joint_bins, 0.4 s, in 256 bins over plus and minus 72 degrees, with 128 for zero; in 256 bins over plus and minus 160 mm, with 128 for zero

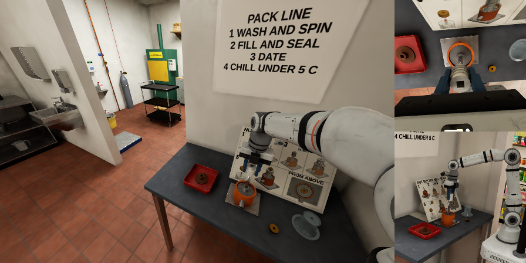R joints -24 5 107 0 68 24, 452 177 191, 0 0 -100, 0 -100 0, 36. Torso joints 433. Base. Camera 4 192 609, 76 40 -51, 47 -89 0

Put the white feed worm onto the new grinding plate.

128 128 129 128 127 128 70 128 128 128 128
